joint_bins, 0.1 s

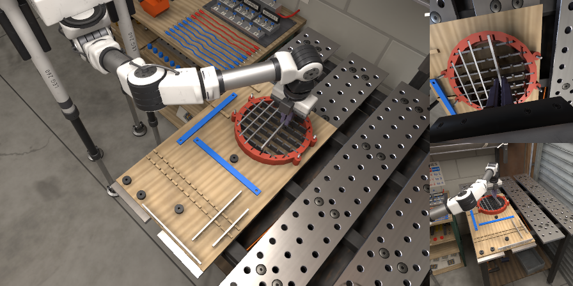R joints 4 107 -91 69 -74 95 -38, 766 323 89, 0 0 -100, 97 24 0, 3. Torso joints 639. Base. Camera 1077 -176 859, -41 32 -85, 60 80 1

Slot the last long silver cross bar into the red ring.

128 127 127 129 127 126 129 0 128 128 128 128
